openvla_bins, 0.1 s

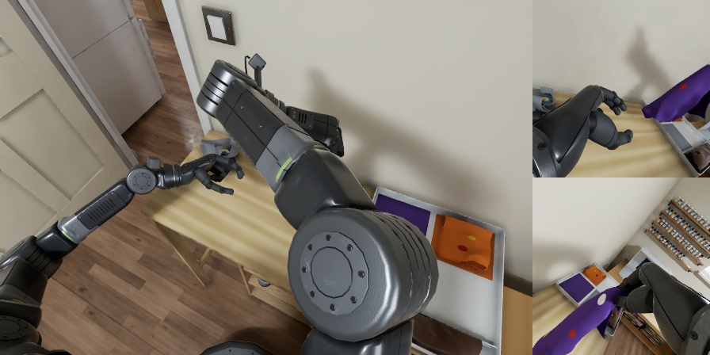R 111 -36 540, 36 56 75, 92 -7 -39, 0, tips 16 41 126, 24 52 126, 5 46 125, -10 43 56, -22 41 51. L -84 12 755, 86 51 8, -43 80 -41, 37, tips 15 -21 124, 24 -73 126, 6 -73 125, -10 -40 66, -21 -39 60. Base. Camera 1613, -5 -58 -81

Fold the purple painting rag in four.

127 128 129 127 133 137 0 128 128 128 128 128 128 128 128 128 128 128 128 128 128 128 125 128 129 126 126 123 98 128 128 128 128 128 128 128 128 128 128 128 128 128 128 128 128 128 128
